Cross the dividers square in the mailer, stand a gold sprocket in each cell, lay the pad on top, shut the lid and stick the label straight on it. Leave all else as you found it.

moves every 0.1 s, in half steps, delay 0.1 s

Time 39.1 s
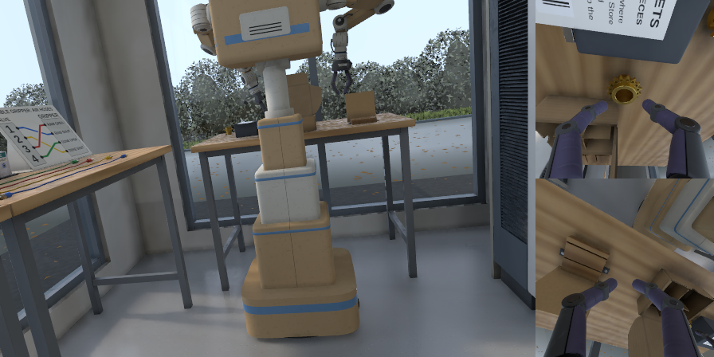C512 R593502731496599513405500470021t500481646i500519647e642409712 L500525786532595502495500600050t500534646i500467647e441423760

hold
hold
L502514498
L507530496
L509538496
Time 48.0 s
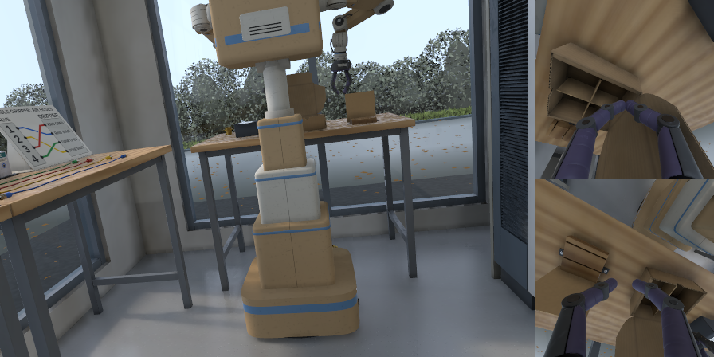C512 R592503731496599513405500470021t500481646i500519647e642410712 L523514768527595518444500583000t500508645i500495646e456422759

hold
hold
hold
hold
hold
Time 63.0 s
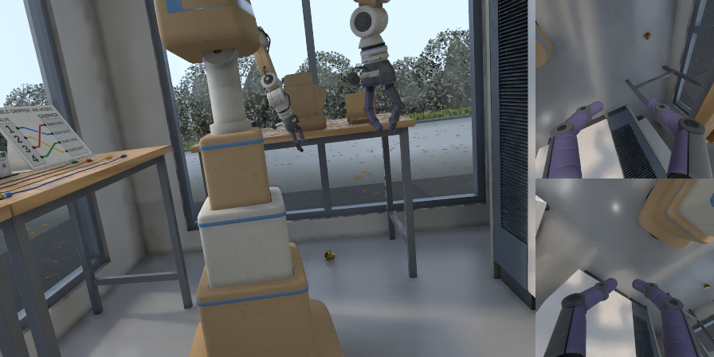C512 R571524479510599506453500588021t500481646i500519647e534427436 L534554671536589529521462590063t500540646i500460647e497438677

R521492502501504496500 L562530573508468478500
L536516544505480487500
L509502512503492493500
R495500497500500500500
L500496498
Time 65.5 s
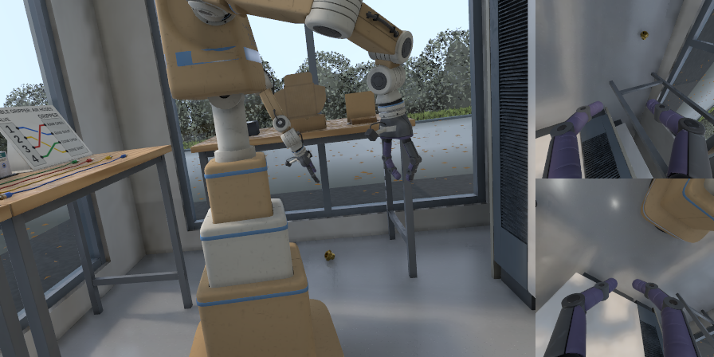C512 R576557480512599506456500590021t500481646i500519647e535463439 L545593683541582539499457590063t500540646i500460647e495481671

R498538498e500546502 L500538498e500544498
R498538498e500544502 L498538500e500544498
R498538498e502542502 L498536498e498542500
R498538498e502546502 L498536498e498542502
R498542498e500548502 L498540500e500546500
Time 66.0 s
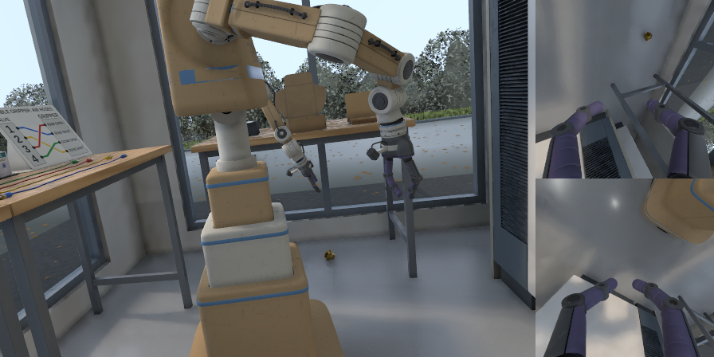C512 R576567480512599506456500590021t500481646i500519647e535475439 L545603683541582539499457590063t500540646i500460647e494493671

R498542498500500500500e502546502 L500540500e500546498
R498538498e502546502 L500538498e498544500
R500540500e502548502 L498540498e498546500
R498542498e502548502 L498540498e498546500
R498542498e502548502 L498540498e500546498
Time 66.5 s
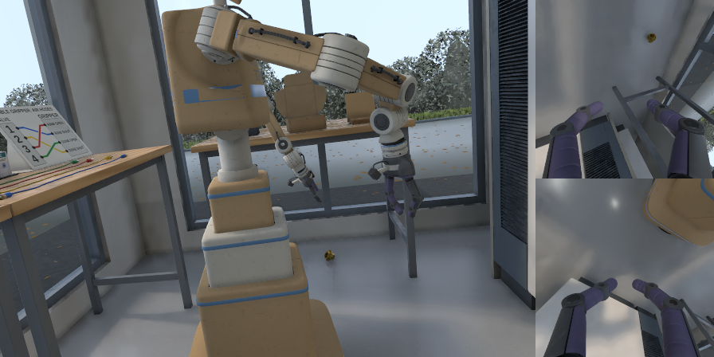C512 R576580480512599506456500590021t500481646i500519647e535488439 L545616683541582539499457590063t500540646i500460647e493505671

R498540498e502546502 L498538498500500502500e500544500
R498538498e502544500 L498536498e500542500
R500534498e502544500 L498534500e500540502
R498536498e502544502 L500536500e500542500
R498540500e502546502 L500538500e500546498
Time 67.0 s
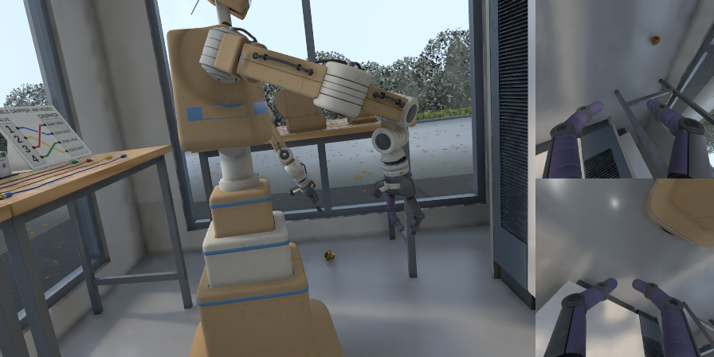C512 R576591480512599506456500590021t500481646i500519647e535500438 L544627683540582539499457590063t500540646i500460647e493516671

R498540500e502546502 L500538500e500544500
R498536500e502544502 L498536500e500542502
R498540498e502546502 L498538498e500544498
R498538498e502546502 L498538498e500542500
R500536498e502544500 L498536498e500542500
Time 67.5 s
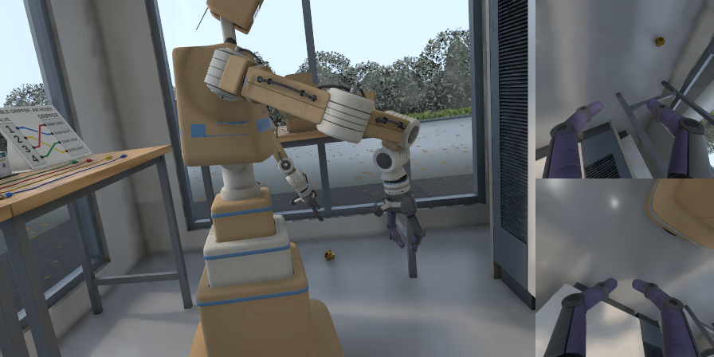C512 R576602480512599506456500590021t500481646i500519647e535512438 L544638683541582539499457590063t500540646i500460647e492528672

R500534498e504542499 L500534500e498540500
R498538500e504546501 L500536498e500544500
R498540500e502548502 L500538498e500544500
R498538498e502546500 L500536500e498542500
R498538498e502546500 L500538500e498544500
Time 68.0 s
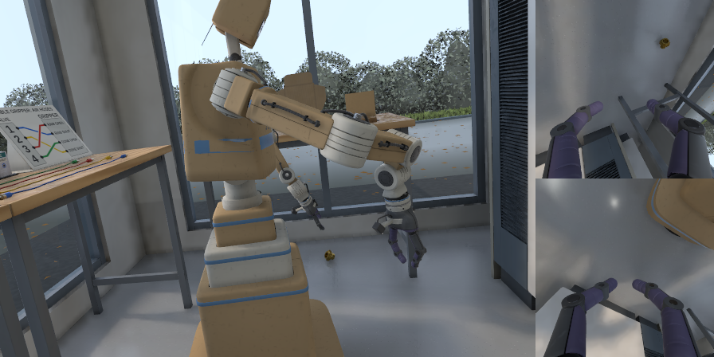C512 R576613480512599506456500590021t500481646i500519647e536524437 L545649683540582539499457590063t500540646i500460647e492539672

R500534498e504544499 L500534500e498540502
R500530498e504544499 L500530498e497538505
R500524500e504540499 L500522498e497532507
R500518500e504530499 L500516500e497526505
R500510500e502520502 L500510500e496518501
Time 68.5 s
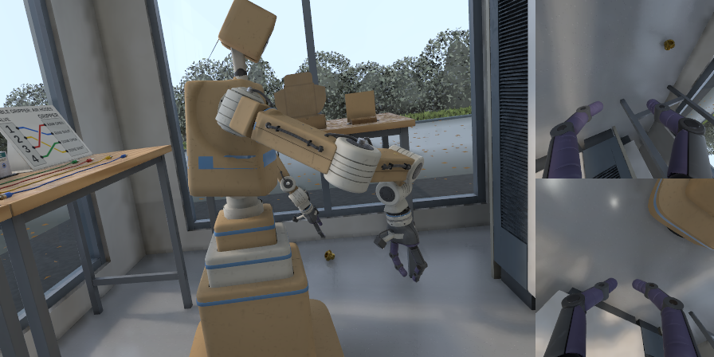C512 R576622480512599506456500590021t500481646i500519647e536536436 L545658683540582539499457590063t500540646i500460647e491549673

Re500512502 L498504500500500498500
hold
L500498500
hold
R498500498
hold
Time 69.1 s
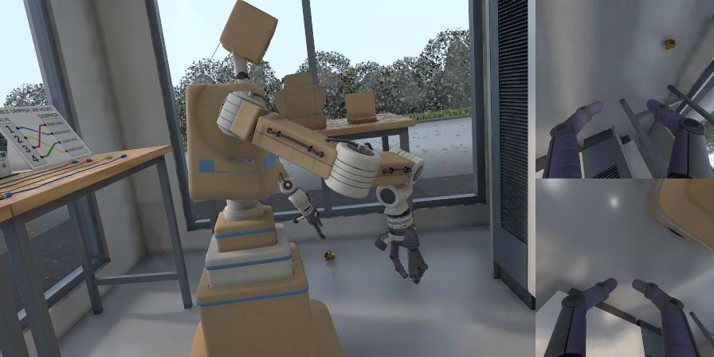C512 R576623480512599506456500590021t500481646i500519647e536539436 L545659683541582539499457590063t500540646i500460647e490551674

R498502498 L498500498
R498510500e498516502 L498508498e497514496
R498520500e498528502 L498518498e495526497
R498528498e500538502 L496528499e496534499
R498534498e502544500 L498534500e496540499
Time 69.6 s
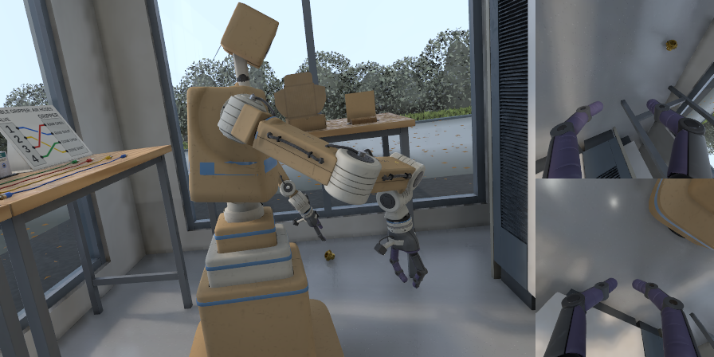C512 R576625480512599506456500590021t500481646i500519647e536542436 L545661683541582539499457591063t500540646i500460647e490554673

R498544498e502550500 L498542500e497548496
R498550498500500500500e502554502 L498548498502500502500e498552492
R498548498e502552502 L498546498e501550494
R498546500e502552502 L498544498500500500500e501548496
R500538500e504546499 L500536500e500542500
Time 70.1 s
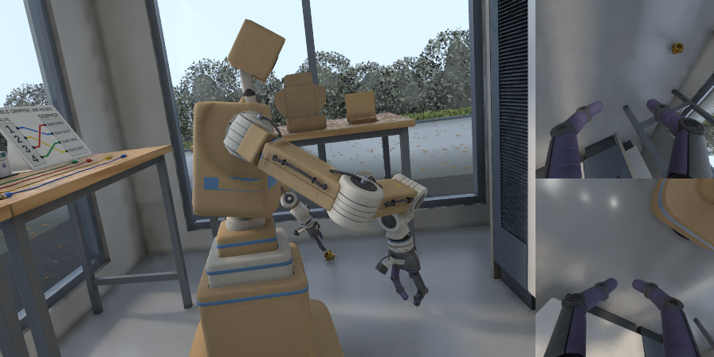C512 R576639480512599506456500590021t500481646i500519647e536555435 L544675683540582540499457590063t500540646i500460647e489567672

R498538500e504546499 L498536500e500542500
R498540498e504548499 L498540500e502544500
R498538498e504548499 L498538498e502544502
R500538500500500500500e506546499 L500536498e500542500
R498540500e506548501 L498538500e500544500
